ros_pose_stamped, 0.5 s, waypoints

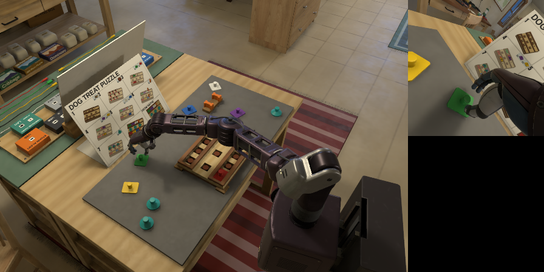R 646 -301 63, 0 0 -100, 100 8 0, 35, tips 13 15 104, 20 63 106, 5 63 105, -8 34 55, -18 33 50. Base. Camera 115 467 1120, 22 -65 -73, -95 -32 0
pose: {position: {x: 0.6457, y: -0.3007, z: 0.0634}, orientation: {x: -0.677, y: -0.736, z: 0.001, w: 0.001}}
gripper: {position: 0.0351}
thumb: {thumb_x: 0.0125, thumb_y: 0.0153, thumb_z: 0.1042}
index: {index_x: 0.0201, index_y: 0.0630, index_z: 0.1055}
middle: {middle_x: 0.0054, middle_y: 0.0629, middle_z: 0.1051}
ring: {ring_x: -0.0085, ring_y: 0.0337, ring_z: 0.0553}
little: {little_x: -0.0181, little_y: 0.0328, little_z: 0.0497}
base: {forward: 0.0000, left: 0.0000, turn_left: 0.000}

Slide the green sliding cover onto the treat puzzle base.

pose: {position: {x: 0.6466, y: -0.3010, z: 0.0483}, orientation: {x: -0.677, y: -0.736, z: 0.002, w: -0.001}}
gripper: {position: 0.0355}
thumb: {thumb_x: 0.0125, thumb_y: 0.0152, thumb_z: 0.1043}
index: {index_x: 0.0201, index_y: 0.0631, index_z: 0.1056}
middle: {middle_x: 0.0054, middle_y: 0.0625, middle_z: 0.1048}
ring: {ring_x: -0.0085, ring_y: 0.0336, ring_z: 0.0553}
little: {little_x: -0.0179, little_y: 0.0329, little_z: 0.0497}
base: {forward: 0.0001, left: 0.0000, turn_left: 0.000}
